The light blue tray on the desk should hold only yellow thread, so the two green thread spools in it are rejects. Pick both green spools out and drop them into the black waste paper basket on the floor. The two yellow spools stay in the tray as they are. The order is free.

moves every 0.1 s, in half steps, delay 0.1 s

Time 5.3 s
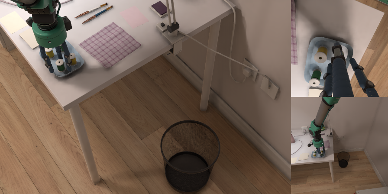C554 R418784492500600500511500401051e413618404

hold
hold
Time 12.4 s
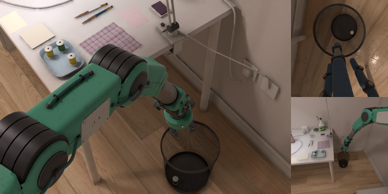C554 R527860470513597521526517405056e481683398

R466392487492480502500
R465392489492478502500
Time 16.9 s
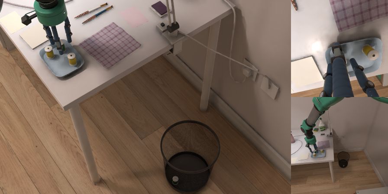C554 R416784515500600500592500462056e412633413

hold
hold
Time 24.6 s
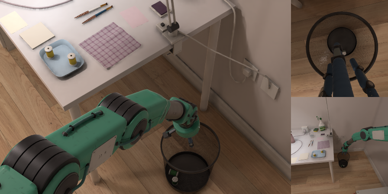C554 R536887476513597519592495461062e480718393

R498394499480502514540
R498406499480500514526
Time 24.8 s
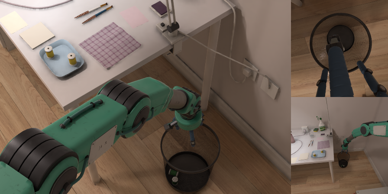C554 R536873476508599512592497461105e482703396

R500420500481500512500
R499444497485500510500
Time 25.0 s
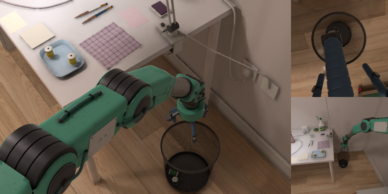C554 R536865476505600508592498461128e482700396

R501462498492500507500
R501480498495500504500
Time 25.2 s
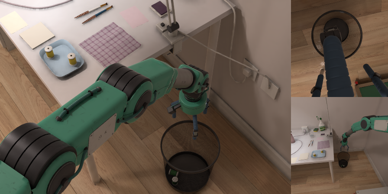C554 R536858476501600502592500461128e483697397

hold
hold
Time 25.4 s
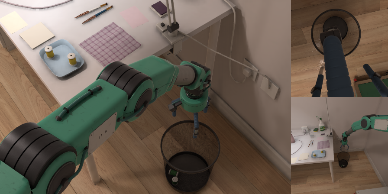C554 R536856476500600501592500461128e483696397

R499498502
hold
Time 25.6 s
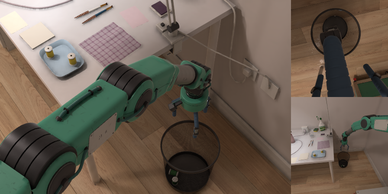C554 R536857476500600500592500461128e483697397

R500498500
hold
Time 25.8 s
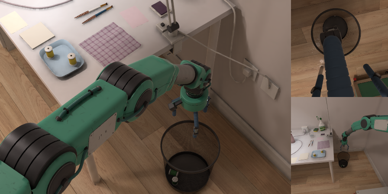C554 R536856476500600500592500461128e483697397

hold
hold
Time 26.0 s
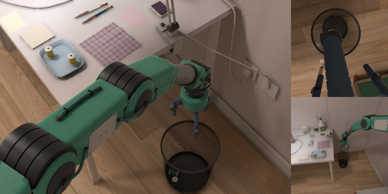C554 R536856476500600500592500461128e483697397

hold
hold
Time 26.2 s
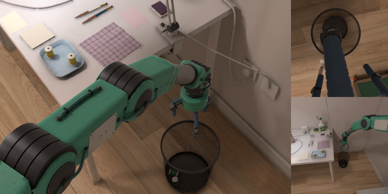C554 R536856476500600500592500461128e483697397

hold
hold
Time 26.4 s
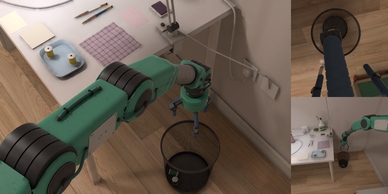C554 R536856476500600500592500461128e483697397

done
